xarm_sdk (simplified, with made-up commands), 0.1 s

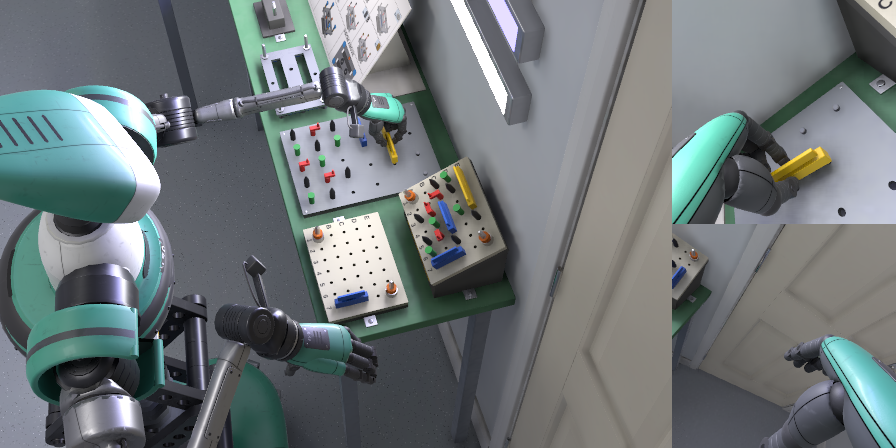R 350 -225 340, 0 0 -100, 100 0 0, 96, tips 15 -12 123, 21 106 124, 4 106 125, -13 107 122, -28 104 102. L 552 417 31, 3 0 -100, -99 -11 -3, 0, tips 15 -36 124, 16 -58 125, 6 -44 70, -10 -40 62, -21 -40 56. Base. Camera 336 -831 1652, 4 55 -84, 99 -14 -4
right.set_servo_cartesian([350.4, -224.6, 340.4, 179.9, 0.0, 90.0])
right.set_gripper_position(850)
right.move_thumb(14.9, -12.0, 123.1)
right.move_index(21.1, 105.7, 124.2)
right.move_middle(3.9, 106.2, 125.3)
right.move_ring(-12.5, 106.7, 121.6)
right.move_little(-28.1, 104.4, 102.2)
left.set_servo_cartesian([551.6, 416.5, 31.2, -178.2, 0.0, -83.6])
left.set_gripper_position(3)
left.move_thumb(15.2, -35.7, 123.7)
left.move_index(16.3, -57.9, 124.7)
left.move_middle(6.1, -44.0, 70.3)
left.move_ring(-10.1, -39.9, 62.1)
left.move_little(-21.0, -40.0, 55.6)
base.move(0.0, 0.0, 0.0)

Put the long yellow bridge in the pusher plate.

right.set_servo_cartesian([350.1, -224.7, 340.5, 179.9, 0.0, 90.0])
right.move_thumb(14.9, -11.9, 123.1)
left.set_servo_cartesian([550.4, 411.1, 71.9, -177.6, -0.2, -83.6])
left.set_gripper_position(4)
left.move_thumb(16.0, -44.9, 120.2)
left.move_index(17.3, -48.0, 122.0)
left.move_middle(6.1, -44.0, 67.3)
left.move_ring(-10.1, -39.9, 59.1)
left.move_little(-21.0, -40.0, 53.6)
base.move(0.0, -0.1, 0.0)
